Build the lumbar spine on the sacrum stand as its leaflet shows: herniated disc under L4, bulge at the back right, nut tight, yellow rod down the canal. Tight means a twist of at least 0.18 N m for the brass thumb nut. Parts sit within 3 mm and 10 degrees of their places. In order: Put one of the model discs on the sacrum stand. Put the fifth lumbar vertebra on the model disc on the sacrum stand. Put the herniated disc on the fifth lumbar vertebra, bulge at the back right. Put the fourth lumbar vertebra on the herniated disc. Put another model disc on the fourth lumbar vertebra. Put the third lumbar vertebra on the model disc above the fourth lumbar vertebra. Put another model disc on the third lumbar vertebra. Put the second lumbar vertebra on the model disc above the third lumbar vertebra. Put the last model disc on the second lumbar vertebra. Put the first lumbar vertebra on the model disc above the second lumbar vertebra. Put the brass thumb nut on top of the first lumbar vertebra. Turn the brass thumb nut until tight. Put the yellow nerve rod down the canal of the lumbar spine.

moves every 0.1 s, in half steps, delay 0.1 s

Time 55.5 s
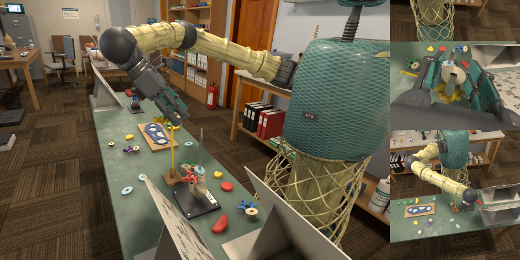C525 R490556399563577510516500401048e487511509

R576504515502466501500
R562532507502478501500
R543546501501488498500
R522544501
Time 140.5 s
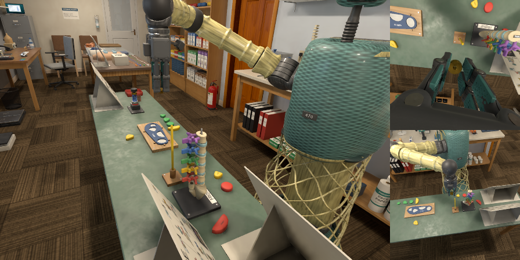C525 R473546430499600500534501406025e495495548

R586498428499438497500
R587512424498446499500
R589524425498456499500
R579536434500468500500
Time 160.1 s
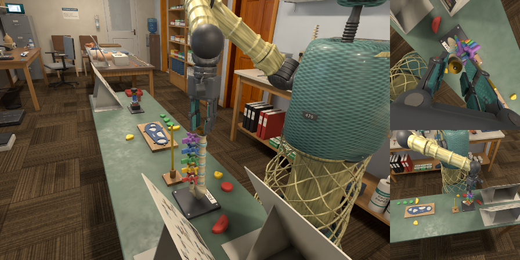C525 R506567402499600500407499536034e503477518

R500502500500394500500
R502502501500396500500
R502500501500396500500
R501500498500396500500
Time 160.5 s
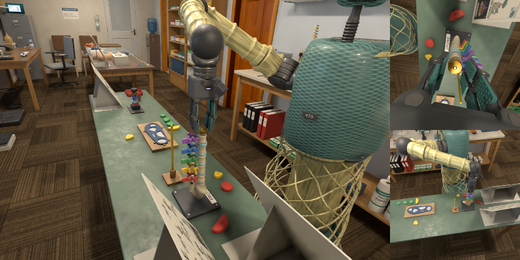C525 R506568402500600500405500468034e497486520

R501500498500396500500
R502500501500396500500
R502500501500400500500
R500504500500426500500
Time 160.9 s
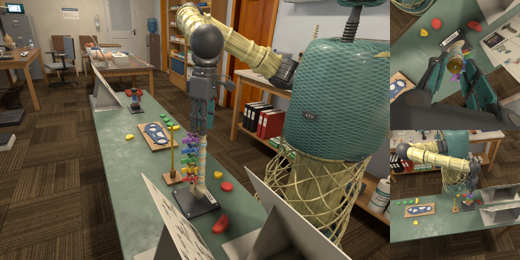C525 R506567402500600500464500407034e493494521

R498508499502456501483
R501506498502484501500
R503502499500510500500
R501500498500550500500
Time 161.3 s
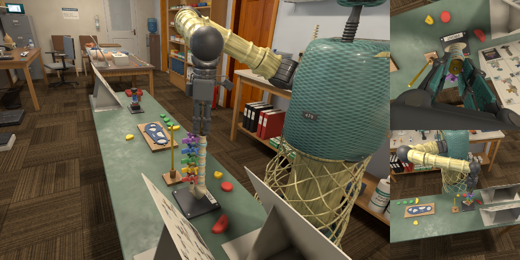C525 R506569402499600500490500400024e491498521

R500500500500586500500
R500500500500602500500
R500500500500606500490
R501500498500606500500
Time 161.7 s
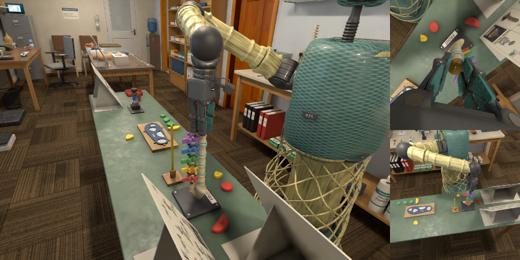C525 R506569402500600500434500425024e494493521

R501500498500604500500
R501500498500604500500
R501500498499604502500
R501500498499604502500
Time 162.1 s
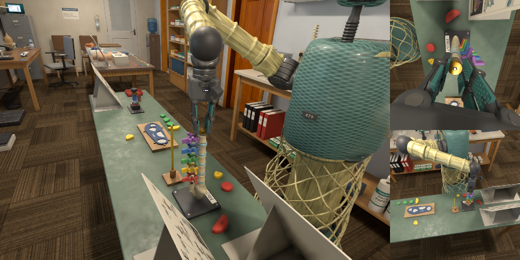C525 R506569403500600500400500494024e498485520

R501500498500604500500
R501500498502604501500
R501502498502604501500
R501502498500604500500
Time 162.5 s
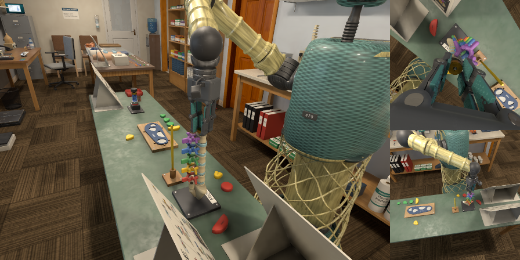C525 R506569403500600500419500558024e504476517

R501502498499604502500
R501500498501604503500
R501500498502604501500
R501500498500604500500
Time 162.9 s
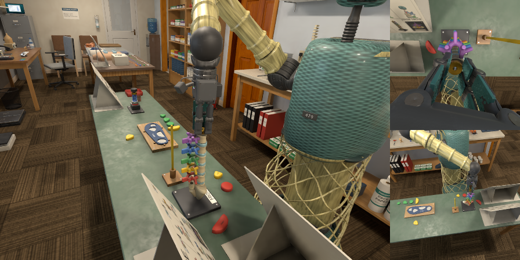C525 R506569402500600500493500600024e512466514

R501500498502604501500
R500500500502604501500
R500500500502604501500
R500500500502604501500
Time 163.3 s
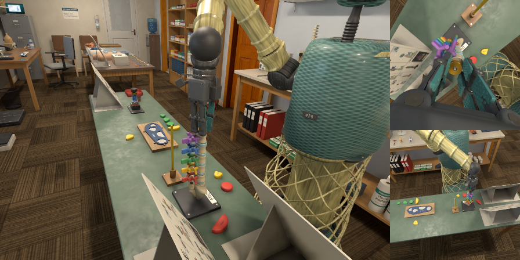C525 R506569402501600500565500576024e523456508

R500500500502602501500
R502500501502584501500
R502500501501560503500
R502500501502532501500
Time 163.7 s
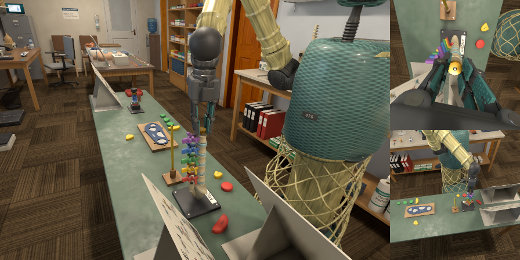C525 R506569402500600500598500518024e535448500

hold
hold
R500494500500488500515
R500490500500470500510
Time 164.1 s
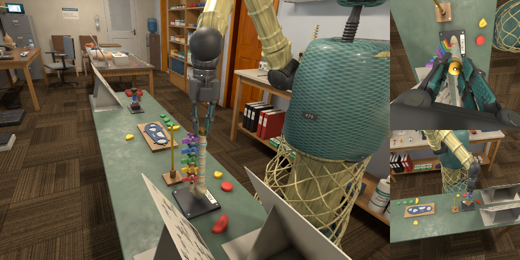C525 R506569402500600500600500509024e539446498

R500488500500440500500
R500496500500410500500
R499502497500396500500
R498502499500396500500
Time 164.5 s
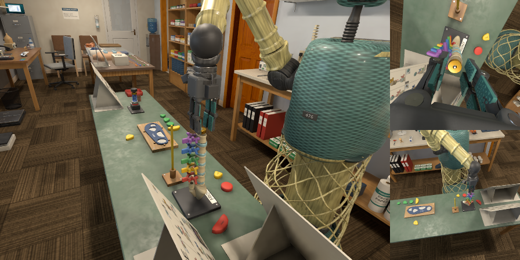C525 R506567402500600500582500557034e531450504

R500500500500396500500
R503500499500396500500
R503502499500396500500
R500500500500396500500
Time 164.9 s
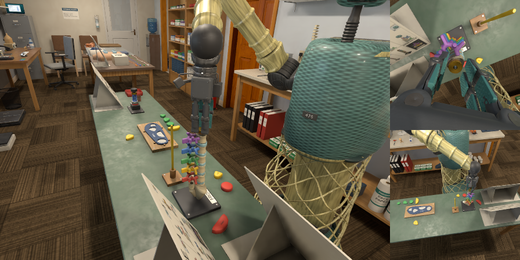C525 R506568402500600500518500598034e517461512

R500500500500394500500
R500500500500394500500
R500500500500396500500
R500500500500396500500
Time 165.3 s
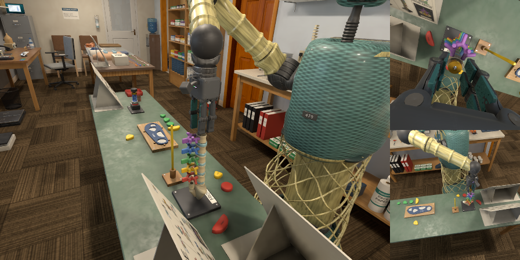C525 R506568402500600500442500582034e508472516

R502500501500396500500
R503500499500396500500
R501500498501396498500
R500500500502396501500
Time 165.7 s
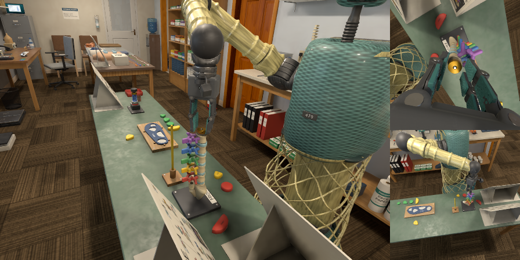C525 R506567402500600500401500517034e501481519

R500500500500396500500
R503500499500394500500
R500502500500394500500
R501500498500396500500
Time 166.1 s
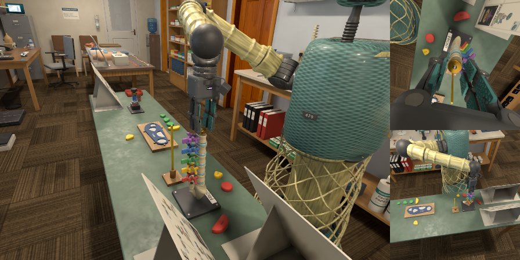C525 R506567402500600500413500450034e495489520

R500500500500396500500
R502502501500400500500
R502506501502426501500
R503508499502456501484
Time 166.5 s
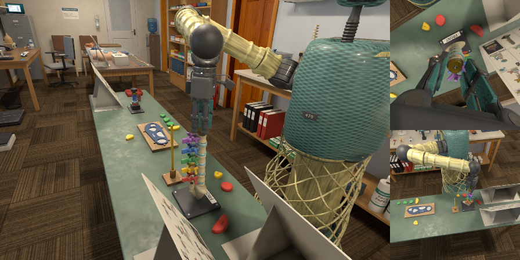C525 R506568402500600500472500404034e492497521

R503506499500484500500
R500502500500510500500
R500500500500550500500
R500500500500586500500
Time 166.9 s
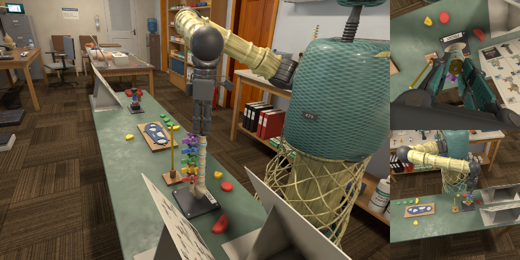C525 R506569402500600500483500401024e491498521

R500500500500604500500
R500500500500606500490
R500500500500604500500
R500500500500604500500
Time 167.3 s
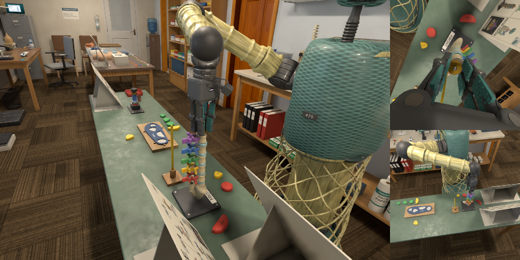C525 R506569402500600500420500440024e494492521

R500500500500604500500
R500500500500604500500
R500500500502604501500
R500500500502604501500
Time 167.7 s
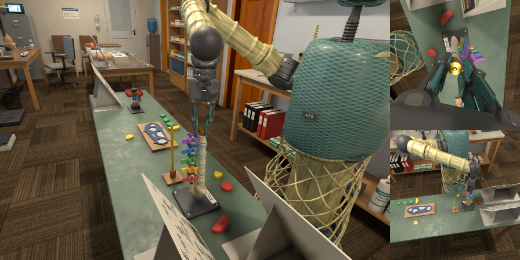C525 R506569402500600500401500513024e499484519

R500500500502604501500
R500500500499604502500
R500500500499604502500
R501500498502604501500
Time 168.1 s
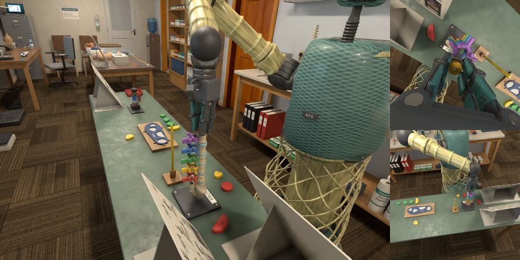C525 R506569402500600499439501579024e505475517

R501500498502604501500
R501500498502604501500
R500500500501604503500
R500500500502606501500
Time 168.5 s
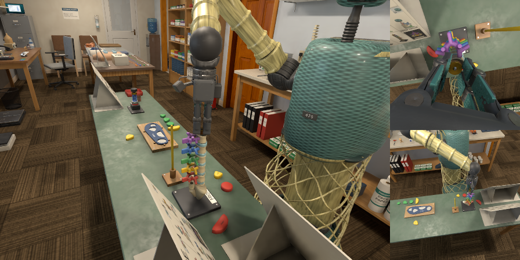C525 R506569402501600500503500600024e513465513

R500500500502606501500
R500500500502604501500
R500500500502604501500
R501500498502600501500
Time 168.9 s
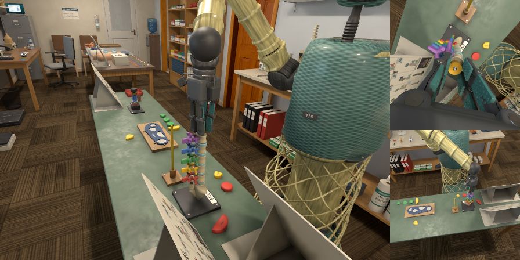C525 R506569402501600500579500561024e525455507

R501500498501582503500
R500498500501560503500
R500498500502532501500
R500498500500510500500
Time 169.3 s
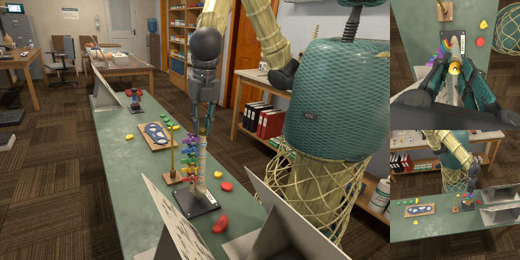C525 R506569402500600500599500514024e536448500

hold
hold
R501494498500490500514
R503490499500472500510
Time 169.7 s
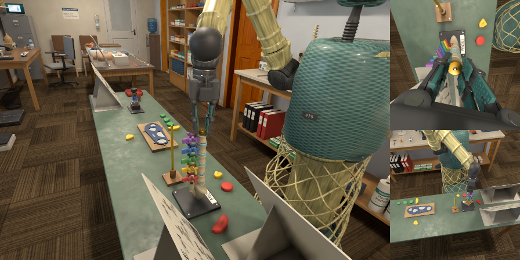C525 R506569402500600500600500510024e537447499

R502492501500440500500
R500498500500410500500
R498502499500394500500
R500502500500392500500
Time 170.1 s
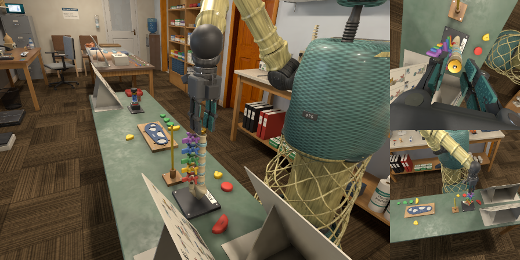C525 R506568402500600500582500558034e529451505

R502500501500394500500
R502500501500394500500
R500500500500392500500
R500500500500392500500
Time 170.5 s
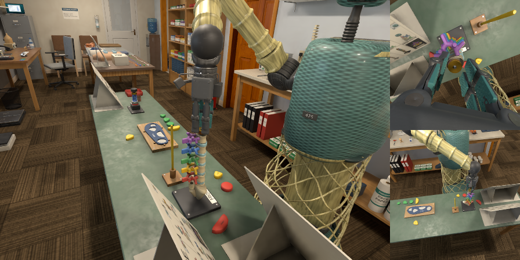C525 R506568403500600500515500599034e516462512

R500500500501394498500
R500500500501394498500
R500500500500392500500
R501500498500392500500
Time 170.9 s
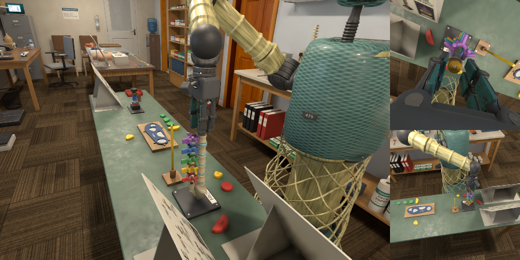C525 R506567403500600500439500579034e506473517

R501500498500394500500
R501502498500394500500
R502502501500392500500
R503500499500392500500
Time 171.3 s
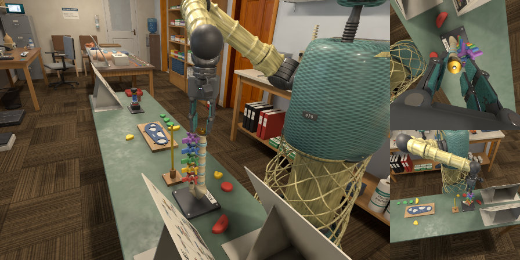C525 R506568402500600500401500511034e500483519

R501500498500394500500
R501500498501394498500
R502500501501392498500
R502500501500392500500
